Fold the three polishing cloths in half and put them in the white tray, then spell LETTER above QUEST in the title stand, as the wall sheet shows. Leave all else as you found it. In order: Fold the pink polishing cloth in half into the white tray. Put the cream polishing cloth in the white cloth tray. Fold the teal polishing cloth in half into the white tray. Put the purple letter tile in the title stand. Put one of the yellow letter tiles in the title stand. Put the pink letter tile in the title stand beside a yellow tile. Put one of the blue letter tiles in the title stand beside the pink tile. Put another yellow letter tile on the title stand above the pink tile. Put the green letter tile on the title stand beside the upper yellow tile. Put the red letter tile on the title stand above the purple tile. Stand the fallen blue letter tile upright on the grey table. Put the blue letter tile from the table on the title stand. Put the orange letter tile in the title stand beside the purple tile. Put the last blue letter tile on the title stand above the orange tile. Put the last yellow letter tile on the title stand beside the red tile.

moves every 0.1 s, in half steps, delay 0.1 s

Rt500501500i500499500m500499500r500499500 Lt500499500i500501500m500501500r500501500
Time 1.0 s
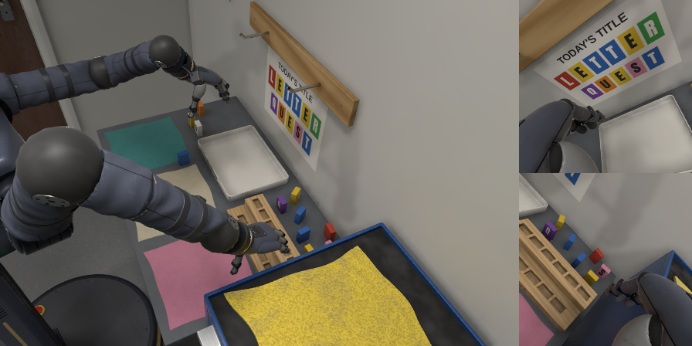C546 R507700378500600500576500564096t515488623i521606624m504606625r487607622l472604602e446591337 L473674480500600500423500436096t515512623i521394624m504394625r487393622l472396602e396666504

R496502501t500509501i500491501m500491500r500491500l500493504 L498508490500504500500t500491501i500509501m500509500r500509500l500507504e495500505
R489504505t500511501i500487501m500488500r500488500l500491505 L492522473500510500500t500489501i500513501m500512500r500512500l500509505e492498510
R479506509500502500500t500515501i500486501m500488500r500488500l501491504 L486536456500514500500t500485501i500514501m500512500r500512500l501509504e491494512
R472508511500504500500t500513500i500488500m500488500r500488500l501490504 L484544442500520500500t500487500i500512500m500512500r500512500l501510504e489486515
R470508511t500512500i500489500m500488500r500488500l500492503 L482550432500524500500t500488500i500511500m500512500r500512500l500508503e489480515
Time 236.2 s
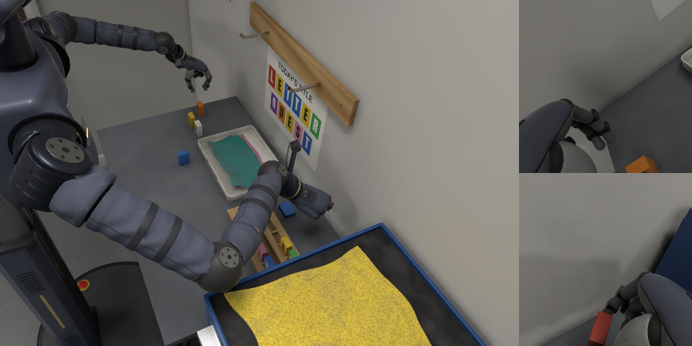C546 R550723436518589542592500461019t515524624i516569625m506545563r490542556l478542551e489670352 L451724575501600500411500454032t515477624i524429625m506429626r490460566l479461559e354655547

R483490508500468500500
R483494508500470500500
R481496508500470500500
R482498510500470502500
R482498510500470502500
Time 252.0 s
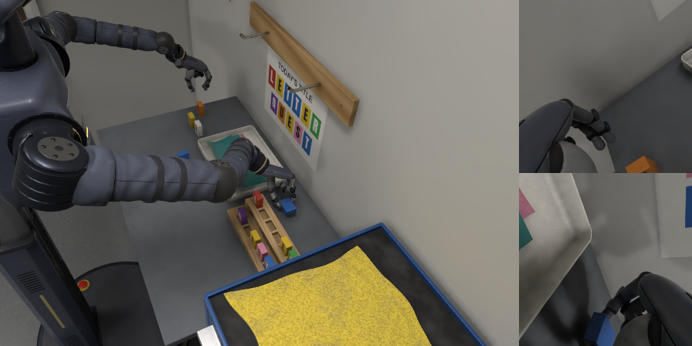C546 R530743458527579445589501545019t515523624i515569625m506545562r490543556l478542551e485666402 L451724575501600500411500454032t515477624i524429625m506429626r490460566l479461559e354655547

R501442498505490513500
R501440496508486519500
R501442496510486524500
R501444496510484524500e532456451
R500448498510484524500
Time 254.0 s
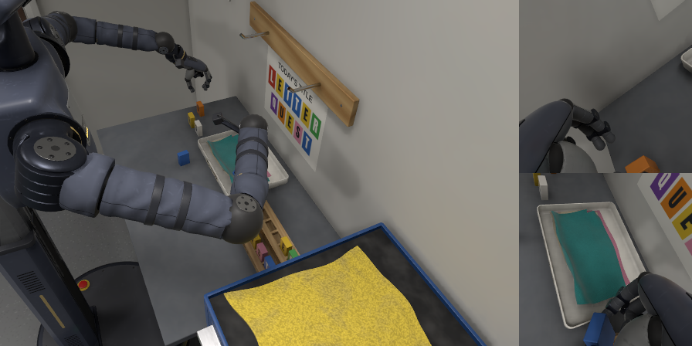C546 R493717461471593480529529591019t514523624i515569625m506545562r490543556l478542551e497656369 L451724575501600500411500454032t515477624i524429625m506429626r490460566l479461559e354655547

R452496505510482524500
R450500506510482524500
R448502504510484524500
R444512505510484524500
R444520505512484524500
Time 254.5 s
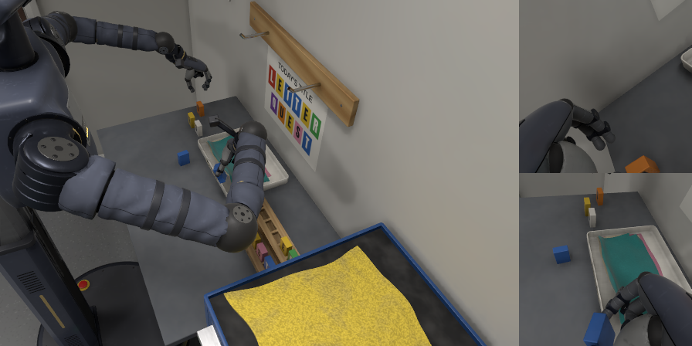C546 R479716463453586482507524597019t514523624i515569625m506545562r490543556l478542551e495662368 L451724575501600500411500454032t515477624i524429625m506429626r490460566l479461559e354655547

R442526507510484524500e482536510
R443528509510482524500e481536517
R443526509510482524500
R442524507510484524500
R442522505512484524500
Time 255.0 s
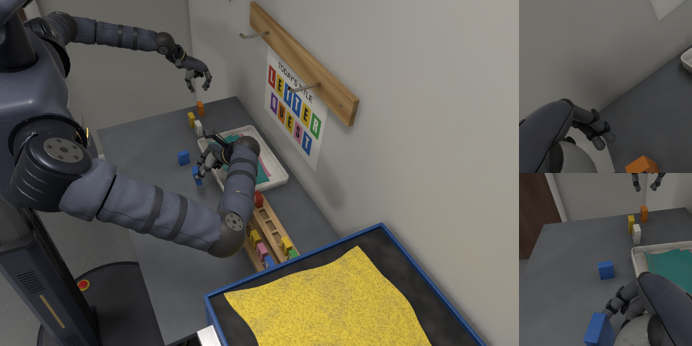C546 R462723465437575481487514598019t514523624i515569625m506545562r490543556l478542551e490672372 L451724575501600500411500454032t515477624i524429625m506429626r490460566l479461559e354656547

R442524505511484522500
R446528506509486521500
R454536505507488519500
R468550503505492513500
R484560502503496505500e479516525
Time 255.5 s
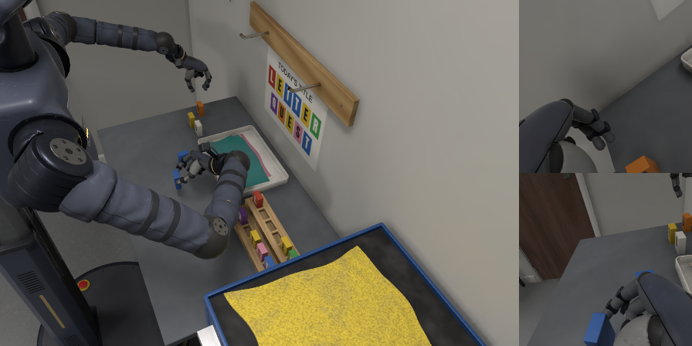C546 R447731466426563478472501596019t514523624i515569625m506545562r490543556l478542551e481683378 L451724575501600500411500454032t515477624i524429625m506429626r490460566l479461559e354656547

R494550499500498502500e489506521
R500534498
R498518499
hold
R500500500
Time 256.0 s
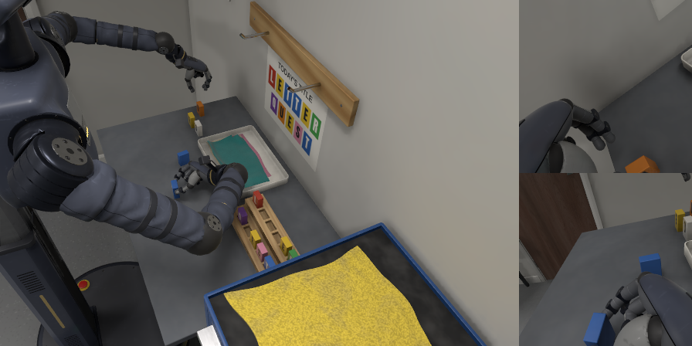C546 R445741466425562477471500596019t514523624i515569625m506545562r490543556l478542551e476687382 L451724575501600500411500454032t515477624i524429625m506429626r490460566l479461559e354655547

hold
hold
R500504500
R500508500
R498508500
R498508500
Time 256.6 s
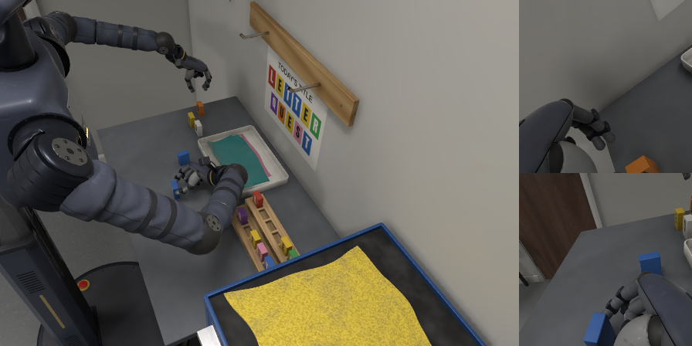C546 R446743467425562477471500596019t514523624i515569625m506545562r490543556l478542551e476687383 L451724575501600500411500454032t515477624i524429625m506429626r490460566l479461559e354655547

R498506500
R500506500
R500506500
R500506500
hold
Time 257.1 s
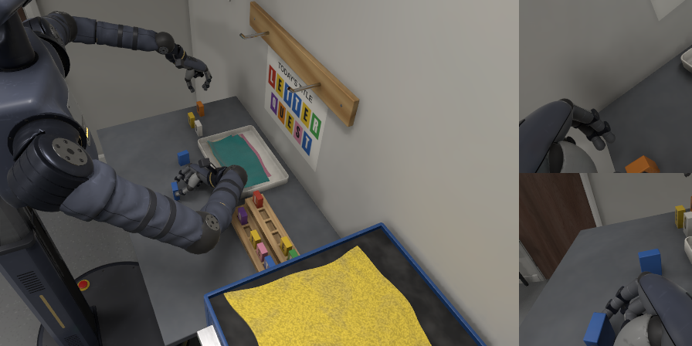C546 R445744467425562477471500596019t515523624i515569625m506545562r490543556l478542551e475688384 L451724575501600500411500454032t515477624i524429625m506429626r490460566l479461559e354655547

hold
Rt501511498i502489497
Rt500504499i500496499
Rt500499500i500501500
Rt500498500i500502500
Rt500497500i500503500
Rt500496500i500504500
R500500498t500491500i500509500m500499505r500498504l500499504
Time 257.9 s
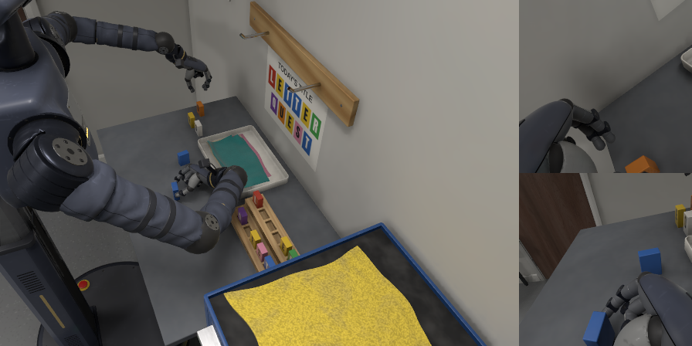C546 R445745467425562477471500596023t515520624i515572625m506545562r490543556l478542551e475688384 L451724575501600500411500454032t515477624i524429625m506429626r490460566l479461559e354655547

Rt500494500m500498507r500499504l500499503
Rt500496500m500499508r500498507l501498506
Rm500500506l500500503
Rm500500505r500500503l500500503
Rr500500502l500500502
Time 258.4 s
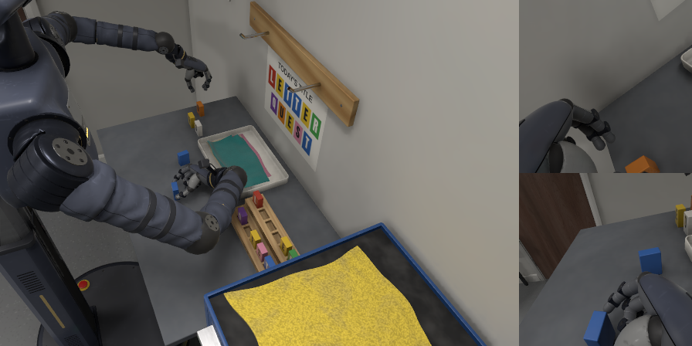C546 R445745467425562477471500596034t515514624i515580625m506544572r490541563l478540556e475688383 L451724575501600500411500454032t515477624i524429625m506429626r490460566l479461559e354655547

Rr500500502
hold
R500498500r500500502l501500501
R504488501
R509476502
R511464504500502498500l500499501
R512460506499506494500
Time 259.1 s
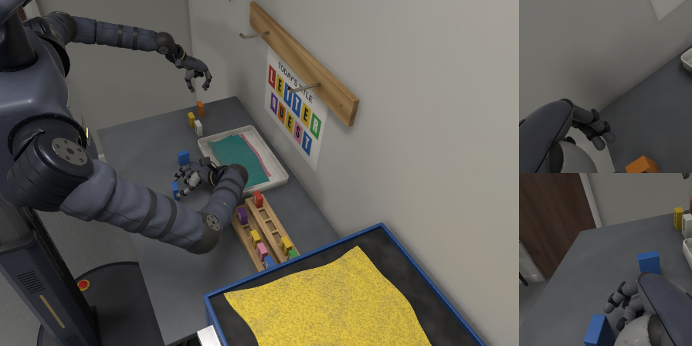C546 R446742467425562477471500596034t515513624i515580625m506543574r490541566l479540559e476687383 L451724575501600500411500454032t515477624i524429625m506429626r490460566l479461559e354655547

R511466504496512491500
R506474499493520487500e529476465
R501478498490524484500e530472460
R501478498490524482500
R500480498492524481500
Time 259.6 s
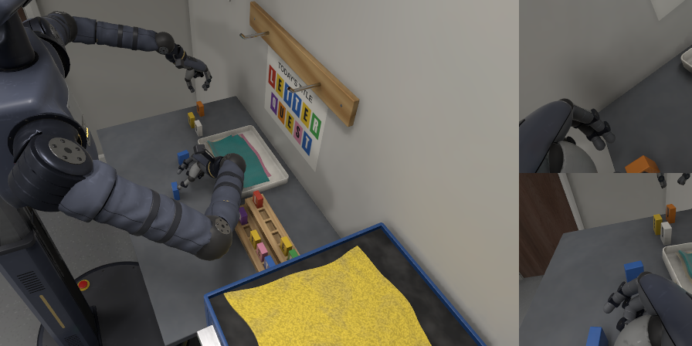C546 R449734468429569484485508599034t515513624i515580625m506543574r490541566l478539560e483681375 L451724575501600500411500454032t515477624i524429625m506429626r490460566l479461559e354655547

R498484499492524481500
R496490499492526483500
R495494497492526483500
R495496495490524484500
R495496497490524482500
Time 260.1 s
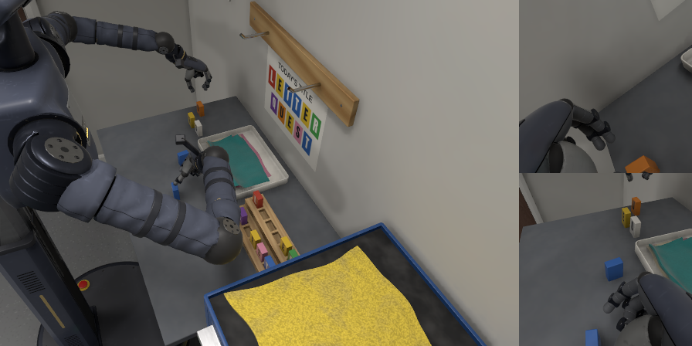C546 R448731467440580493511516598034t515513624i515580625m506543574r490541566l478539560e488674369 L451724575501600500411500454032t515477624i524429625m506429626r490460566l479461559e354655547

R493498497490524482500
R493498497490524482500
R493498497492524481500
R493496497492526481500
R493498497492526481500
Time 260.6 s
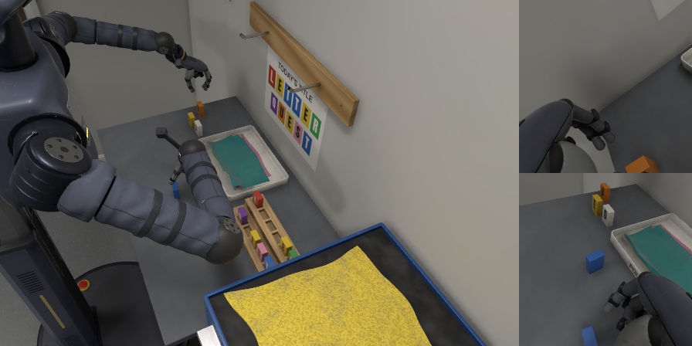C546 R447730467453588498536521591034t515513624i515580625m506543574r490541566l478539560e488674369 L451724575501600500411500454032t515477624i524429625m506429626r490460566l479461559e354655547

R494498499492524481500e491512525
R492498500490524484500
R492498500490524482500
R490498500490524482500
R492496500490524482500
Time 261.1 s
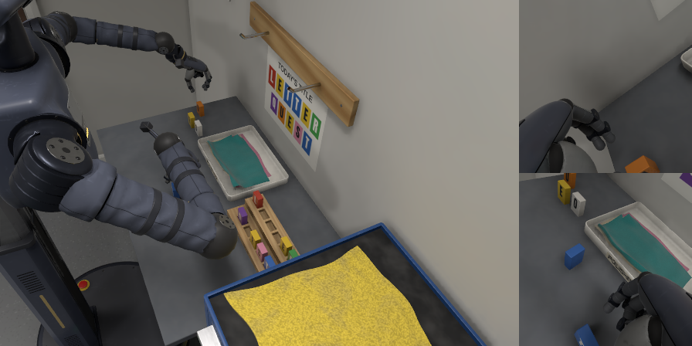C546 R446730467469595500560520577034t515513624i515580625m506543574r490541566l478539560e485679376 L451724575501600500411500454032t515477624i524429625m506429626r490460566l479461559e354656547

R493498497490524482500
R493500497492524481500
R494500499492524481500
R494500499490524482500
R494504499490524482500
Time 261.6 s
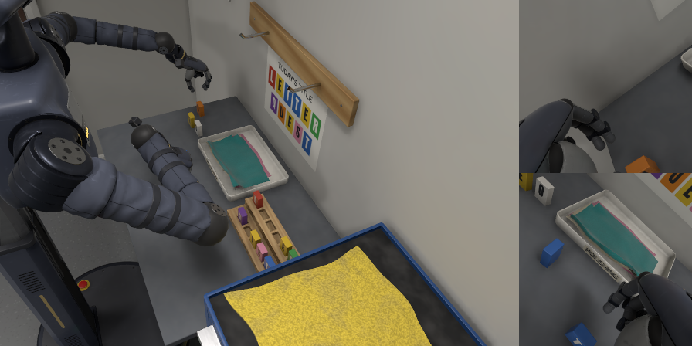C546 R445729466485599497580514559034t515513624i515580625m506543574r490541566l478539560e479683387 L451724575501600500411500454032t515477624i524429625m506429626r490460566l479461559e354656547

R494508499490524482500e474508545
R498512499490524482500e471506544
R498514500492524481500
R498512500492518485500
R498508500496512491500e475514514
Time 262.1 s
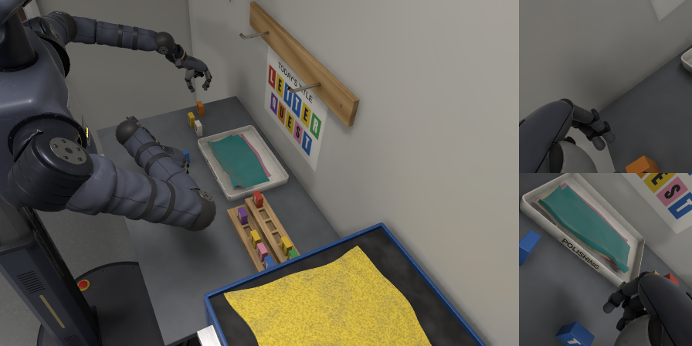C546 R444732466501599490593503538034t515513624i515580625m506543574r490541566l478539560e471686398 L451724575501600500411500454032t515477624i524429625m506429626r490460566l479461559e354655547

Re482512504
R500502500500502498500
hold
hold
hold
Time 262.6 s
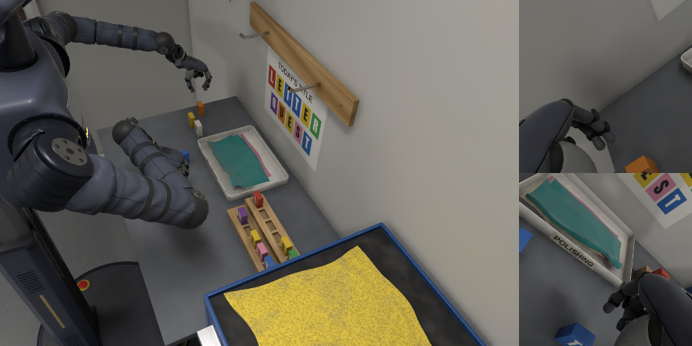C546 R444733466505599487595499532034t515513624i515580625m506543574r490541566l478539560e467688400 L451724575501600500411500454032t515477624i524429625m506429626r490460566l479461559e354655547

Rt500497501i500504501m499500505
R500500498t500490501i503512501m499505523
Rt500481500i505520500m498528544
Rt500479498i506520498m499552544
Rt500484498i506513498m498551527
Rm503538507
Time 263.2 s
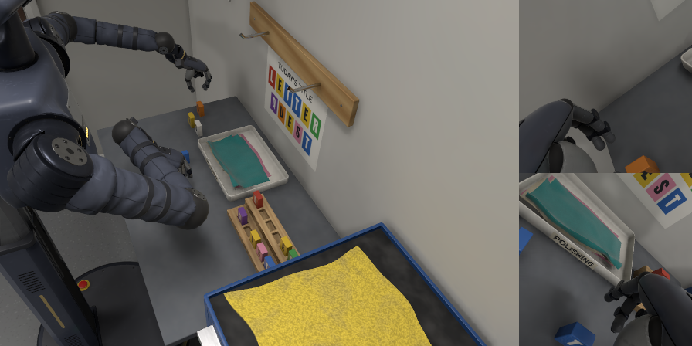C546 R444733466505599487595499532073t515496625i520600626m503567618r490541566l478539560e467688400 L451724575501600500411500454032t515477624i524429625m506429626r490460566l479461559e354655547

Rm502518500
hold
R500500500t500503501i500497501m501494500
R500504500502500501500t500512501i500488501m500488500
R498508500507500503500t500516501m500488500
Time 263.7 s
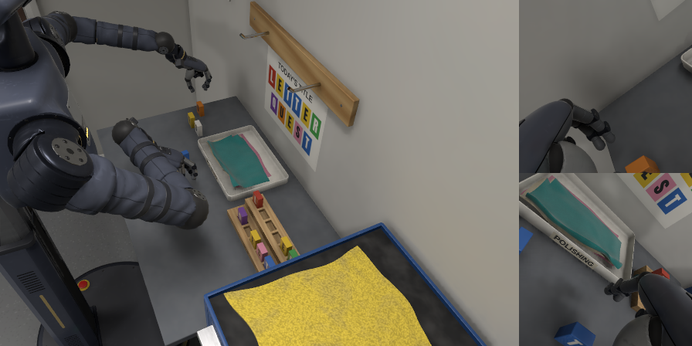C546 R444733466505599487595499532096t515488623i524605625m506604625r490541566l478539560e467688400 L451724575501600500411500454032t515477624i524429625m506429626r490460566l479461559e354655547

R498514500511500504500i500489500m500488500
R496522501512500506500t500510499i500490499m500488500
R498526499509500504500t500513500i500489500m500488500
R500526498506500501500t500515500i500489500m500488500
R500528500t500513500i500488500m500488500
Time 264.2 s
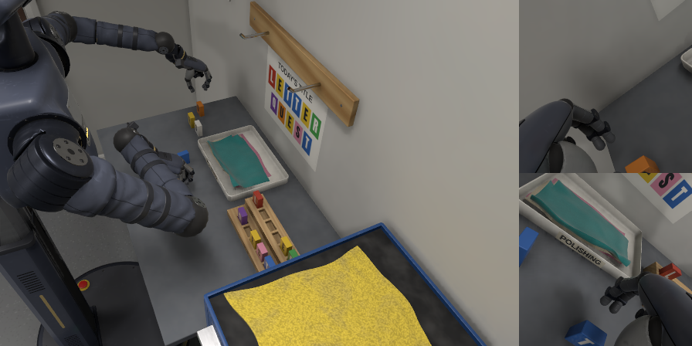C546 R443738466501600495595500532061t515509624i524586625m506584625r490541566l478539560e467690396 L451724575501600500411500454032t515477624i524429625m506429626r490460566l479461559e354655547

R500532500t500510500i500488500m500490500
R500526500t500502500i500495500m500495500
R502518500t500502500i500496500m500497500
hold
R500502498t501509498i500494499m500495499r500500498l501501498
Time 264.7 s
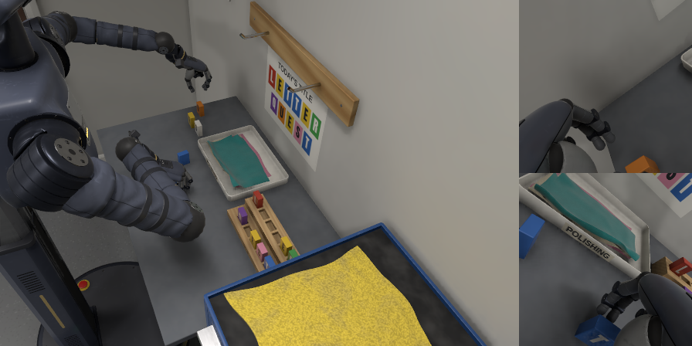C546 R443745467502600497595500532035t515521624i524573625m506571625r490541566l478539560e465692394 L451724575501600500411500454032t515477624i524429625m506429626r490460566l479461559e354655547

Rt500502500i500498500m500499500r500499500l501500500
Rt501509499i500495499m500496499r500500498l500500499
Rt500500501i500498500m500497500r500500501l500500501
Rt500502500i500496500m500496500
Rt499501501i500497501m500497501
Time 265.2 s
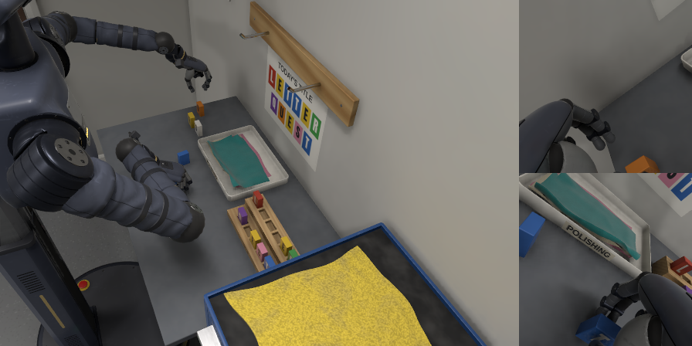C546 R443745466502600497595500532022t516529624i524566625m506566624r490540565l479539559e465692394 L451724575501600500411500454032t515477624i524429625m506429626r490460566l479461559e354655547

Rt499503501i500497501m500496501
Ri500496500m500496500
Rt500505500i500494500m500495500
Rt500506500i500494500m500499500
Rt500503499i500499499
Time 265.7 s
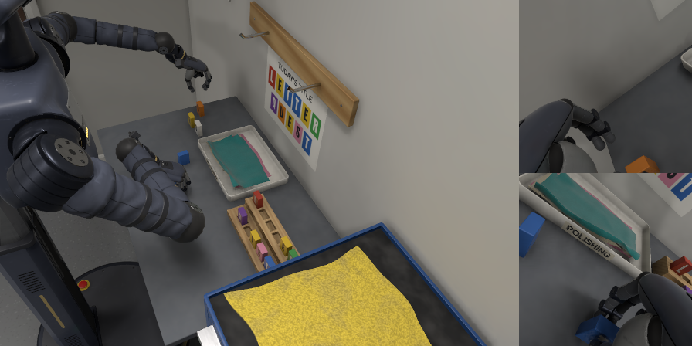C546 R443745466502600497595500532016t515531625i524561626m506561626r490540566l479539559e465692394 L451724575501600500411500454032t515477624i524429625m506429626r490460566l479461559e354655547

Rt501508497i499497498m500497498r500500499l500500499
Rt501513496i499495498m500493497r500500497l500500497
Rt502516495i499492498m500492497l501500497
Rr500500497
Rr500500497l501501498
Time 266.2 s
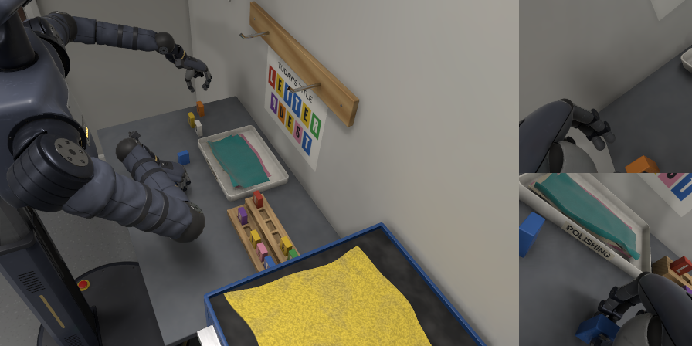C546 R443745466502600497595500532014t515533624i524561626m507561625r490540564l479539557e465692394 L451724575501600500411500454032t515477624i524429625m506429626r490460566l479461559e354655547

Rl501500498
Rm499492496r500500497l500500498
Rr500500497l500500498
hold
Rr500501497l500501498
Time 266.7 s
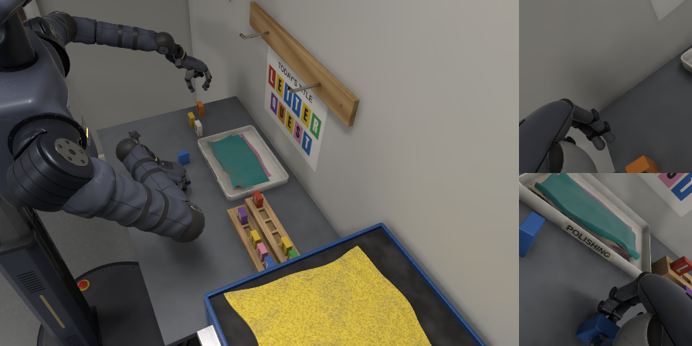C546 R443745466502600497595500532013t515532624i524561626m506560625r490540559l479540554e465692394 L451724575501600500411500454032t515477624i524429625m506429626r490460566l479461559e354655547

hold
hold
R500494500m500493497r500501499l500501499
R502490500e509494504
R502484500e509492504
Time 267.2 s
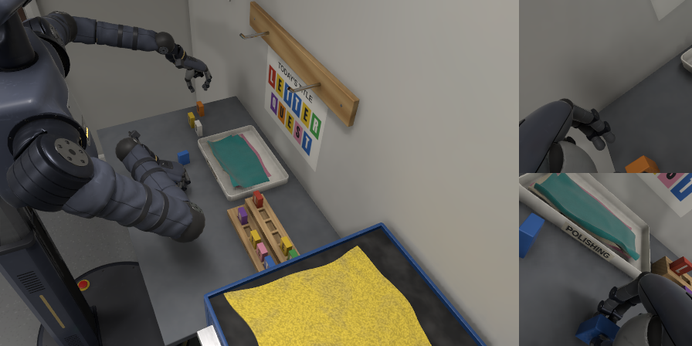C546 R444744466502600497595500532013t515532624i524560626m507561625r490542557l478541552e466692394 L451724575501600500411500454032t515477624i524429625m506429626r490460566l479461559e354656547

R502480500r499501499e507494503
R508476498
R521476491
R539472481500498502500
R553468473500496502500
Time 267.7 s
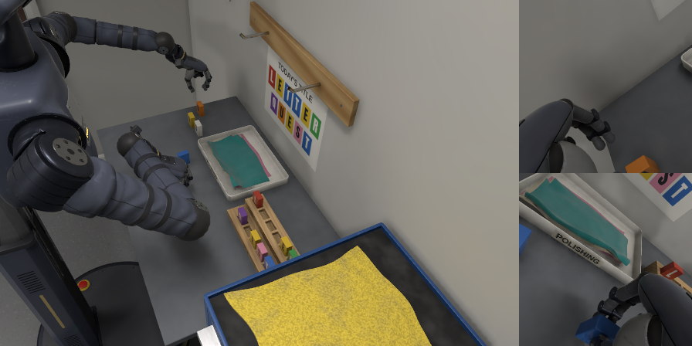C546 R447738465501600497595500532013t515532624i524560626m507561625r489542556l478542551e469690394 L451724575501600500411500454032t515477624i524429625m506429626r490460566l479461559e354655547

R561468471500496500500
R563470471e545468457
R563470471500498500500e545464455
R565468470500496500500
R565472468
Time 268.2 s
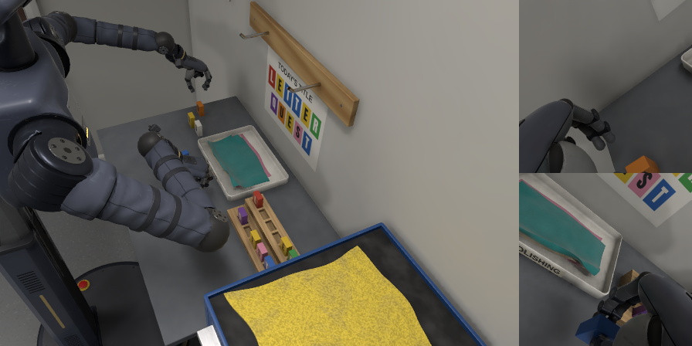C546 R464730457501600497594500535013t515532624i524560626m507561625r489542556l478542551e481683381 L451724575501600500411500454032t515477624i524429625m506429626r490460566l479461559e354655547

R564476467500498500500
R563482463500496500500
R565486460e524464437
R562488457500498500500e520464436
R559486455500496500500e516464435
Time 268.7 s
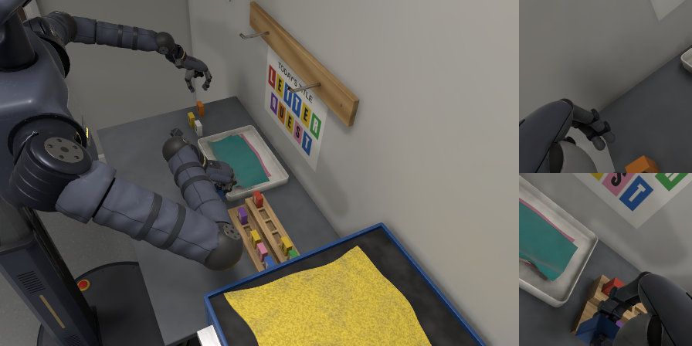C546 R482724447501600497593500538013t515532624i524560626m507561625r489542556l478542551e489674365 L451724575501600500411500454032t515477624i524429625m506429626r490460566l479461559e354655547

R559486455e511464434
R561486455500498498500e506464437
R561486455500496498500e502464438
R561486455502496500500e500464438
R563486454
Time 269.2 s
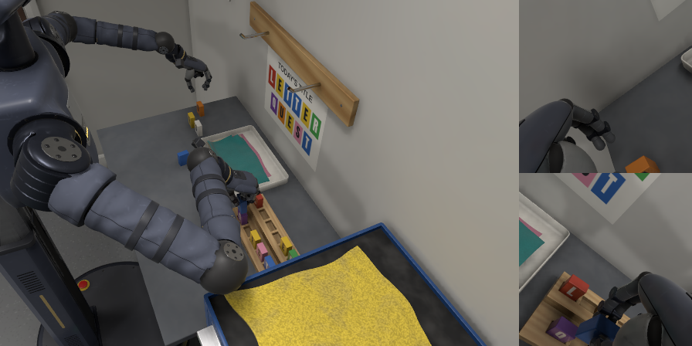C546 R499720434502600497591499541013t515532624i524560626m507561625r489542556l478542551e491663348 L451724575501600500411500454032t515477624i524429625m506429626r490460566l479461559e354655547

R564486456500498500500
R563492461500496500500
R564500467
R562508473
R555520479
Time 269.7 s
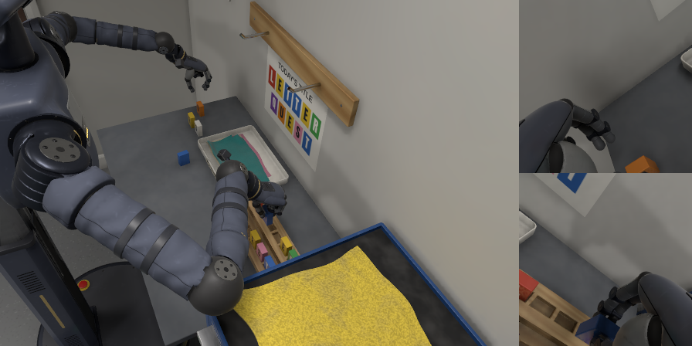C546 R517719424502600498590499543013t515532624i524560626m507561625r489542556l478542551e489656335 L451724575501600500411500454032t515477624i524429625m506429626r490460566l479461559e354656547

R538540485
R519556492
R506552499e498516511
R500538500
R500520500
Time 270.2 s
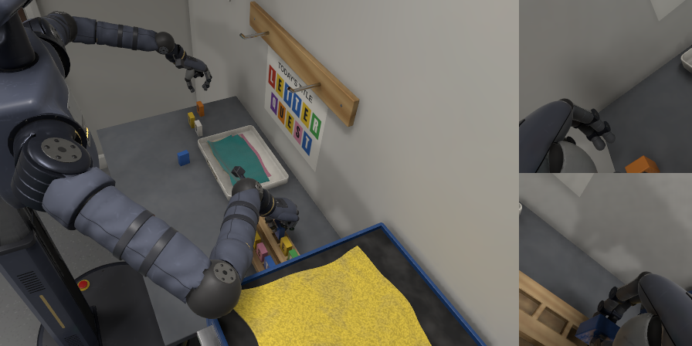C546 R524731421502600498590499543013t515532624i524560626m507561625r489542556l478542551e488659335 L451724575501600500411500454032t515477624i524429625m506429626r490460566l479461559e354655547

hold
hold
Rt503515495i498492497
R500500500
R500504502
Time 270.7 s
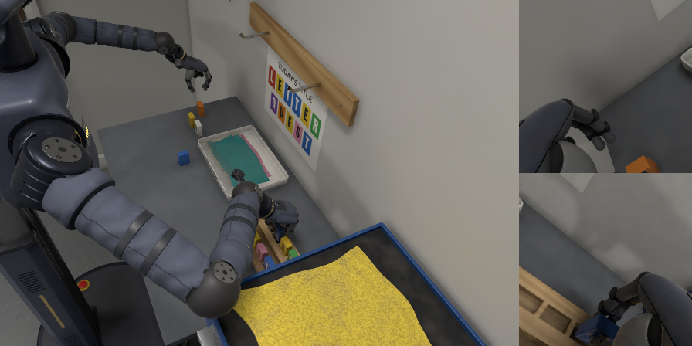C546 R524732421502600498590499543013t516532624i524561625m507560625r489542556l478542551e488659335 L451724575501600500411500454032t515477624i524429625m506429626r490460566l479461559e354655547

R500508502
R500508502498500500500
R500506500
R500506500
R500508500
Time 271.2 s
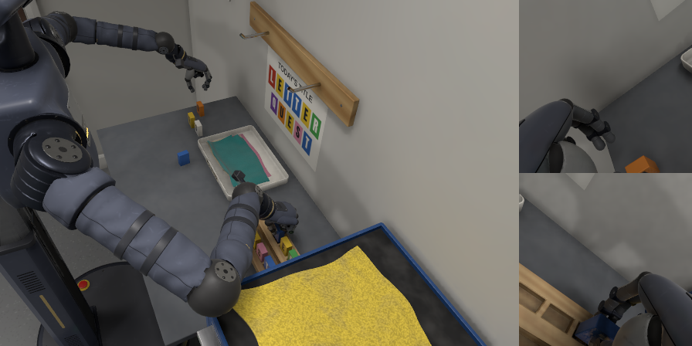C546 R524734421502600497590500543013t516532624i523561625m507560625r489542556l478542551e488660336 L451724575501600500411500454032t515477624i524429625m506429626r490460566l479461559e354655547

R500510500
R499510502t501514496
R499508502
R500506500
R500504500
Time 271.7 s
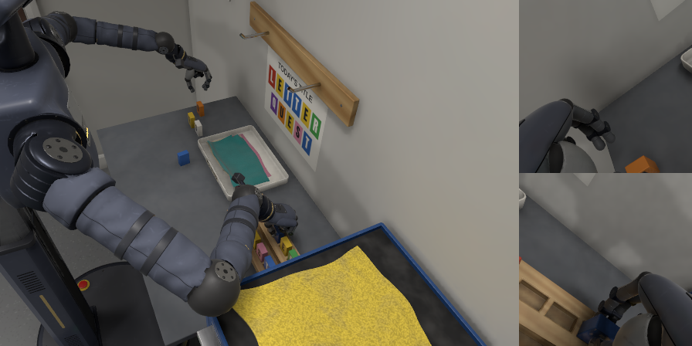C546 R524736422502600497590500543013t515532624i523560625m507560625r489542556l478542551e488661337 L451724575501600500411500454032t515477624i524429625m506429626r490460566l479461559e354655547

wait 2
Rt501511497i499494498m499495498
Rt500504499i500498499m500498499
Rt500499500i500501500m500501500
Rt500498500i500502500m500502500
Rt500497500i500503500m500503500
Rt500496500i500504500m500504500
Rt500494500i500507500m500507500r500499502l500499502
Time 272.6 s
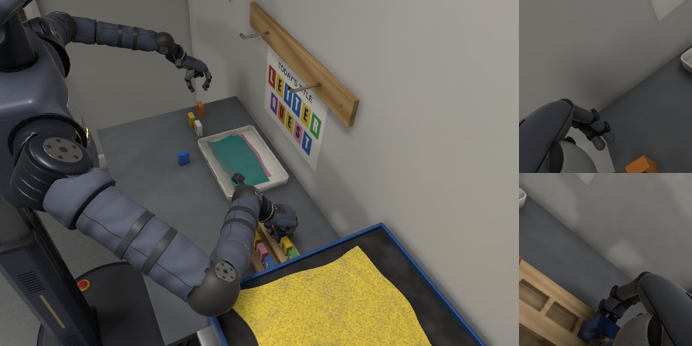C546 R524737422502600497590500543019t515529625i524563625m507563625r489542556l478542551e488662337 L451724575501600500411500454032t515477624i524429625m506429626r490460566l479461559e354655547

Rr500498506l501498505
Rr500500505l500499504
Rr500500503
Rr500500502l500500502
hold
Rr500500502
R500492500r500500502l501500502
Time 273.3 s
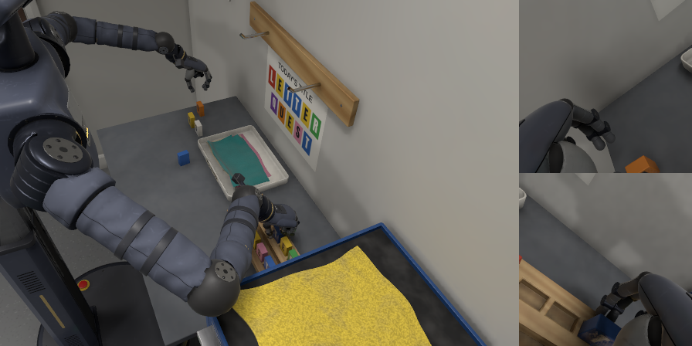C546 R524737422502600497590500543031t515524625i524570625m507570625r490541563l478540557e488662337 L451724575501600500411500454032t515477624i524429625m506429626r490460566l479461559e354655547

R500482500r500500502
R500472498
R498466499r500500501l500499501
R500462500r500499501
R500464500
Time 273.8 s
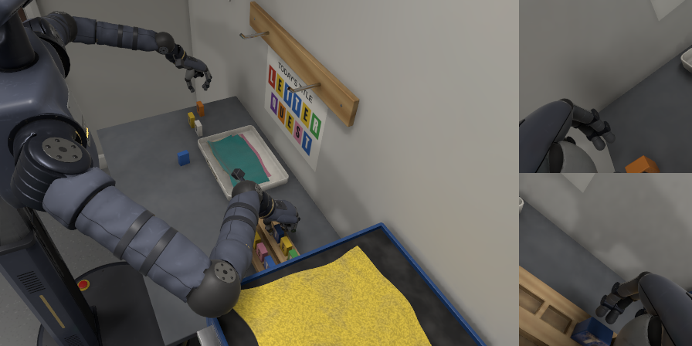C546 R524731421502600497590500543031t515524625i524570625m507570625r490541565l479540559e488659335 L451724575501600500411500454032t515477624i524429625m506429626r490460566l479461559e354655547

R500472500
R500480500
R500490500
hold
hold
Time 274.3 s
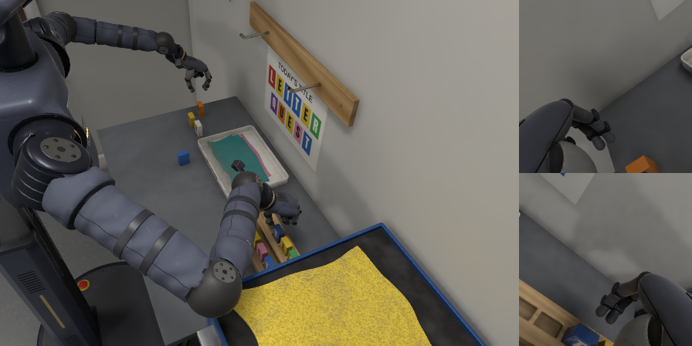C546 R524725421502600497590500543031t515524625i524570625m507570625r490540566l478539559e489657334 L451724575501600500411500454032t515477624i524429625m506429626r490460566l479461559e354655547

R499480496501500498500t500492500i500508500m500508500e503484493 L500508498
R500458492503500495500t500484500i500516500m500517500 L500516498500498500500
R501436485504500493500t500477500i500523500m500524500 L501522496
R498422484506500490500t501475500i500526500m500526500 L501526496
R500418482506500488500t500478498m500521500 L499528496
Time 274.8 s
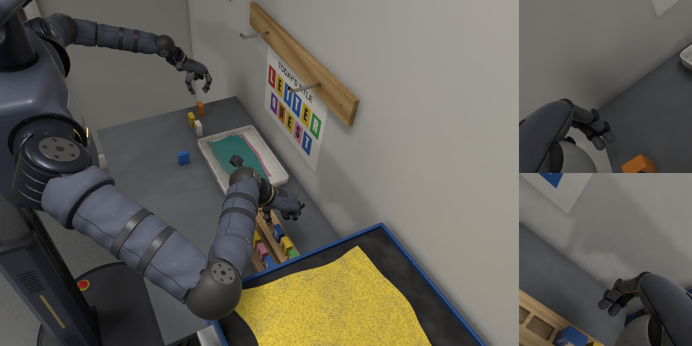C546 R524716420505600499590496543061t515510625i524585626m507585626r490540566l478539559e488653330 L451727575501600500411500454032t515477624i524429625m506429626r490460566l479461559e354657547

R501422479507500488500 L499526496
R505424476507500488500i500504499 L501524496
R508424473509500486500 L500524498
R510422471509500486500e478460458 L500524498
R511422469509500486500 L500522498
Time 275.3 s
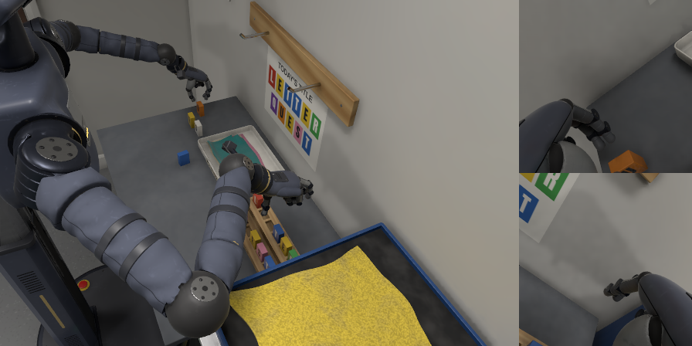C546 R525694414518598506589481542096t515488623i524605625m507606626r490540566l478539559e484645320 L451735574501600500411500454032t515477624i524429625m506429626r490460566l479461559e355662545

R515430459507500486500 L498522500
R521442448507500486500 L500522500
R525458439507500488500 L501518498
R529472432506500490500 L500516500
R532478425506500490500 L500516500
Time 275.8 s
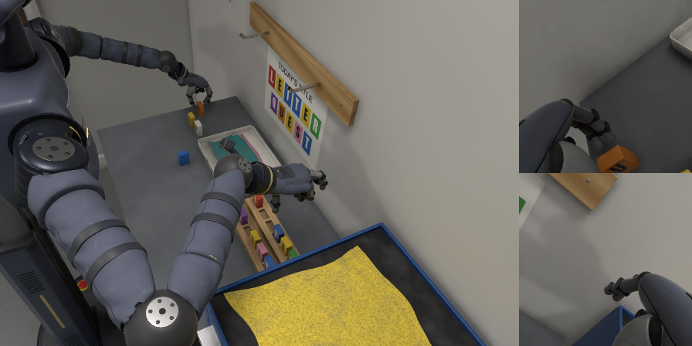C546 R531676402531594514585466540096t515488623i524606624m507606626r490540566l478539559e473635307 L452741574501600500411500454032t515477624i524429625m506429626r490460566l479461559e357665544

R532480427506500490500 L500516500
R526484443504500493500 L499514502
R516490461503500495500 L499510502
R508496482501500498500
R503500495
